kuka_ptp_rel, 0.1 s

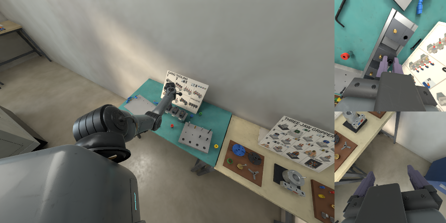R joints -3 11 -4 112 1 -71 8, 531 -294 1105, 61 -11 -79, -4 -99 11, 94. L joints 21 22 48 56 28 -86 74, 357 692 981, 0 0 -100, 44 90 0, 18. Torso joints 678. Base. Head 76 56. Camera 177 69 1800, 14 55 -83, 97 -24 0

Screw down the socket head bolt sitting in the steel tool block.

L: GRIP(0.0)
